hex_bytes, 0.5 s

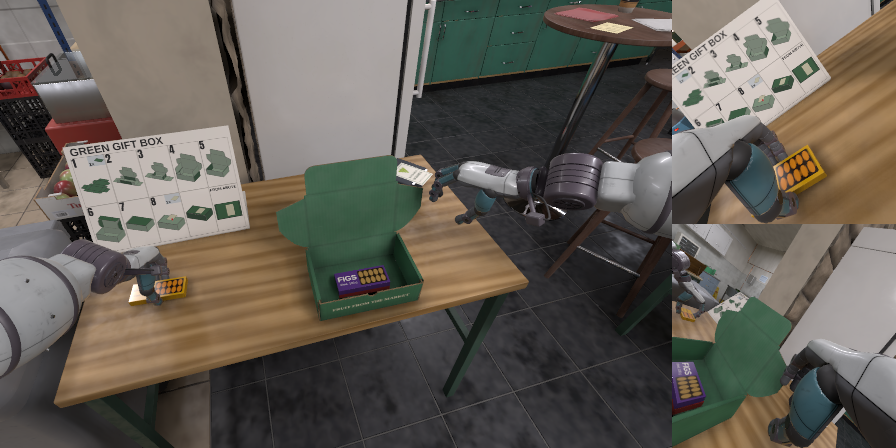R 259 530 628, -31 91 28, -67 -42 61, 56, tips 21 19 153, 30 96 155, 6 96 154. L -453 705 530, 0 100 0, 20 0 -98, 49, tips 21 -23 153, 30 -92 154, 5 -93 154. Base. Camera 1505, -1 68 73, 100 1 0

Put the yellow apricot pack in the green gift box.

8008008008008008008578008008008008008008008008009968A7578800800800B62800800800800800800800800800804801801
